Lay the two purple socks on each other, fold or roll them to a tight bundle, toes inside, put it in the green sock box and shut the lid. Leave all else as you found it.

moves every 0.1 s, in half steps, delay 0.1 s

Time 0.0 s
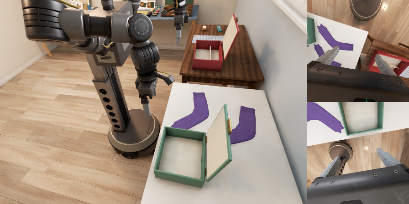C544 R490616367500600500481500402110e430530362 L530597479500600500519500598110e497505536

hold
B501500497
B502500489
R500500500 L500500500 B504500478
B506500468
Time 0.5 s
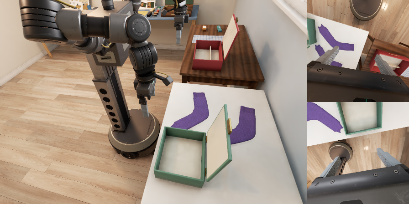C544 R487616366500600500478500402110e428530362 L530597477500600500522500598110e498505535

R497500497 L499500496 B508500458
B510500449
B512499442
R497500500 B513499435
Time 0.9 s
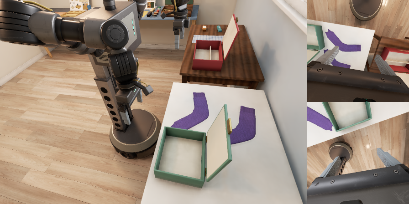C544 R470616357500600500465500406110e413530361 L529597461500600500535500594110e503505525

B514499431
B515499426
B516499424
L499500499 B516499422
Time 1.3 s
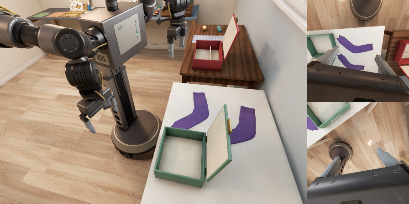C544 R442616348500600500446500416110e388530364 L521597436500600500554500584110e511505505

B516499422
B515499425
R499500501 B514499429
B513499432
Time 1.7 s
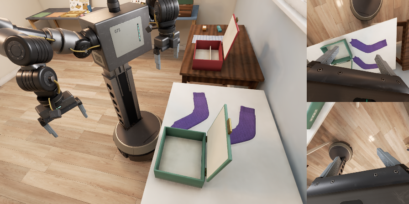C544 R410616345500600500428500431110e361530374 L508598412500600500572500569110e513505481

L500498503 B512499439
B511499447
R503498500 B509499455
B507500465
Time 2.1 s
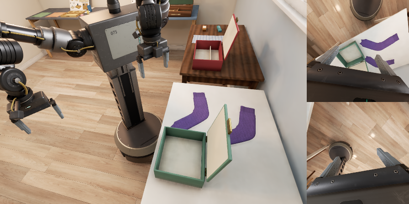C544 R387616348500600500417500444110e341530386 L495597398500600500583500556110e511505463

L503500503 B505500475
R504498502 B503500485
L503500503
L504500502
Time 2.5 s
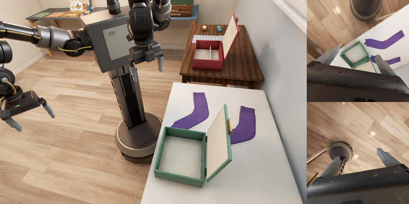C544 R376616350500600500413500451110e334530392 L488597392500600500587500549110e510505455

R503500500
hold
R500500500
hold
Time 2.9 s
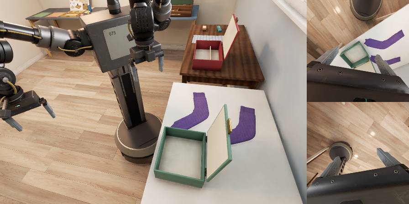C544 R377616350500600500413500451110e334530392 L489597392500600500587500549110e510505455

hold
hold
L552518510500480500497
L601536520501460501494
L623544524501452501500e605518503
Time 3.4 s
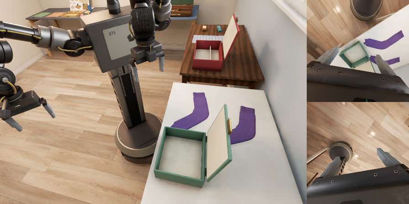C544 R377616350500600500413500451110e334530392 L492599393500600500584500554110e513505455

L626542525501450501497e614528505
L623544524501450501500e626542506
L616542525500450500497e623552509
L615544524500448500500e618560516
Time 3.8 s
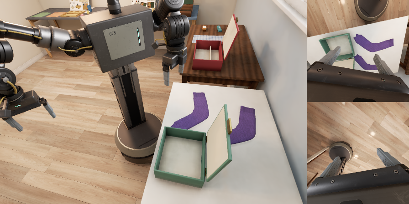C544 R377616350500600500413500451110e334530392 L516607397498600501562500578101e538511456

L616546525501446501496e609566521
L618548524501444501500e605572525
L618546524500442500497e592570528
L616548523500440500500e582570532
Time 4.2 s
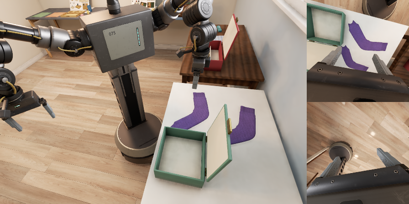C544 R377616350500600500413500451110e334530392 L544619403496600500521501598094e563526461

L613548522500440500496e567564534
L613552522500436500500e559562533
L612552521500434500495e553566533
L613554522499430501500
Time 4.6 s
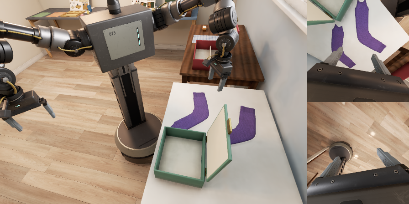C544 R377616350500600500413500451110e334530392 L570630408496600499474500597087e579540468

L611556522499426501495
L611560522499420501500
L608562519497418500495
L601562517497416500500
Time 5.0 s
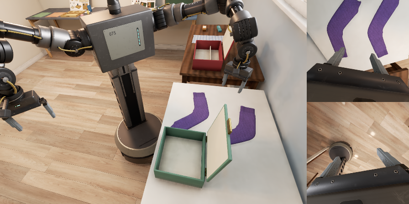C544 R377616350500600500413500451110e334530392 L592641413495600497432499573077e588554474

L594562516497412500494
L584562514496410498500
L572558511496414498495
L562556509496414498500
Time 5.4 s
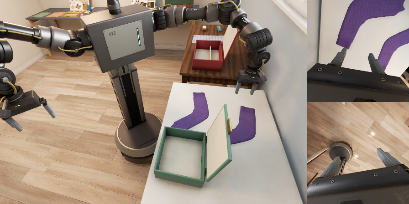C544 R377616350500600500413500451110e334530392 L616656417499600493400499507066e592567476

L551556506497412497495
L541556504496412496500
L533556501496412496494
L523554501497412497500
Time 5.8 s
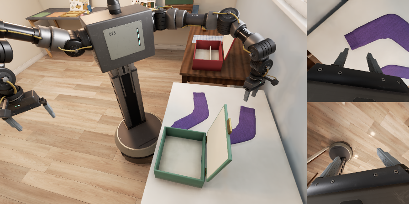C544 R377616350500600500413500451110e334530392 L627669420505600492417500444056e592579474

L513550499497420497500
L504530499497452497500
L501510499499484499500
hold
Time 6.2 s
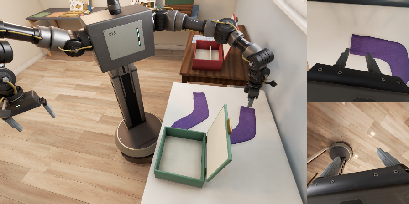C544 R377616350500600500413500451110e334530392 L631679420511599495459500409050e590589470

L500498500
hold
hold
L503528497
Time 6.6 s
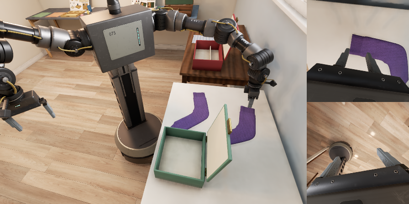C544 R377616350500600500413500451110e334530392 L631679420511599495460500408050e590589470

L506556495
L507568493
L507564493
L506546498
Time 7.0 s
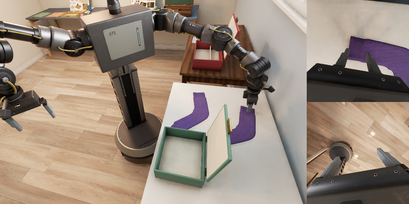C544 R377616350500600500413500451110e334530392 L632689419511599495460500408050e585596464

L501522499500502500500
hold
hold
hold
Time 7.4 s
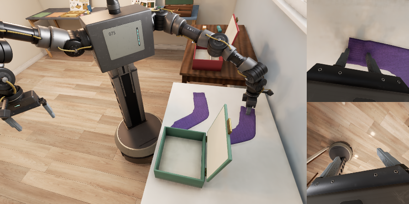C544 R377616350500600500413500451110e334530392 L633694419511599495459500409050e580603459

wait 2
L501508501500500500490
L501508501500500500490
L500508500500500500490
L500508500500500500490
